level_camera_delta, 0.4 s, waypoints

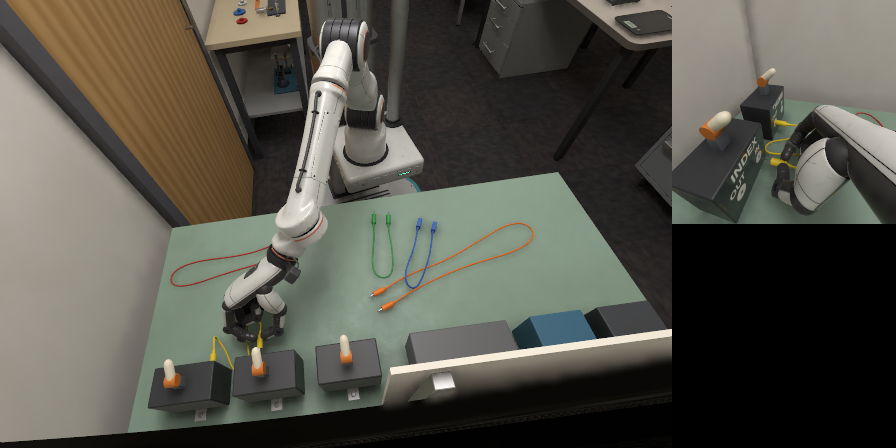R -236 714 188, 4 82 -56, -100 0 -8, 0, tips 24 51 155, 26 78 157, 9 64 89, -14 61 79, -31 59 72. Base. Camera 748, -8 82 56, 100 9 0

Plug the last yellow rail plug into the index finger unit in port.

R499499495500500500500t501503499i501496498m500499503r500499502l501499502
